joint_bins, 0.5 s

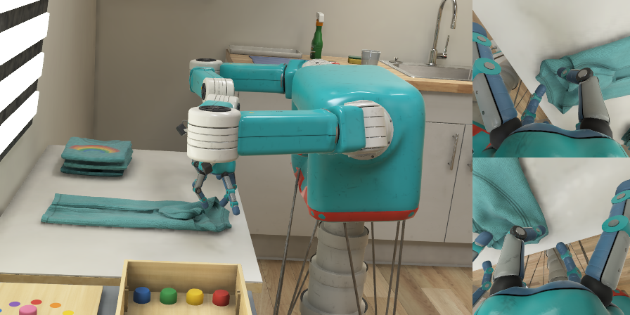R joints 85 35 -70 120 87 -93 -105, 338 -60 821, 0 -1 -100, -89 -45 0, 29, tips 0 -21 123, 96 0 108, 0 21 123, -96 0 108. L joints 86 45 -75 128 -93 87 128, 331 110 812, 1 0 -100, 88 48 1, 30, tips 0 22 124, 97 0 108, 0 -21 124, -95 0 110. Torso joints 313. Base. Camera 381 1572 1343, -6 -96 -28, -100 4 8

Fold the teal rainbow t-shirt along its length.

130 115 125 117 126 129 123 58 128 128 128 128 128 128 128 128 128 128 128 128 128 128 128 128 128 128 129 60 128 128 128 128 128 128 128 128 128 128 128 128 128 128 128 128
